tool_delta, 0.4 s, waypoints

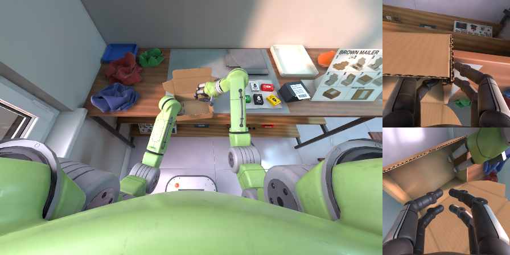R 49 580 480, -53 78 34, -80 -59 11, 10, tips 18 -13 146, 18 13 147, -18 13 147, -18 -13 146. L -99 696 465, -2 86 51, -99 4 -10, 27, tips 18 22 147, 18 -22 146, -18 -22 146, -18 22 147. Base. Head 0 64. Camera 725, 0 90 44, 100 0 0

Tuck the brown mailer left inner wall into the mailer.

R488457466517492526511t500494500i500506500m500506500r500495500 L500500500500500500486t500492500i500508500m500507500r500492500 B500500500
